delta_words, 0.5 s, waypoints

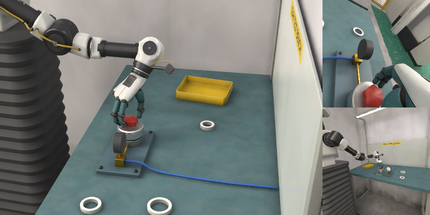R -96 732 1274, 0 100 0, -72 0 -69, 56, tips 15 11 124, 24 82 125, 6 82 125, -10 40 66, -21 39 60. Base. Camera 1679, 0 48 88, 100 0 0

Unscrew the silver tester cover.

R left 1 tipaway 0 close 27t500508500i500491500m500491500r500500499l500500500 B500500500
